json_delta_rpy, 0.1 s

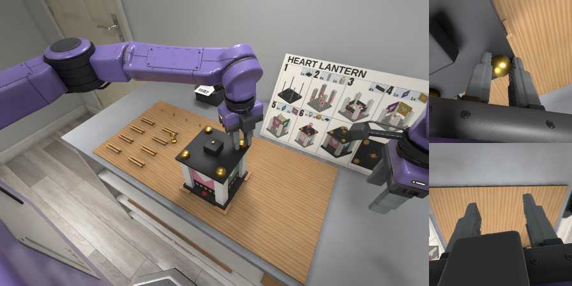R 524 -408 191, 0 0 -100, -98 -18 0, 56. L 525 -97 175, 6 -5 -100, 81 -59 8, 25. Base. Camera 173 -265 580, 55 41 -73, 55 -83 -5

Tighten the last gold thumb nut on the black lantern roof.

{"left": {"rotation": {"roll": 0.9, "pitch": -0.5, "yaw": -11.3}, "grip": 0.00}}
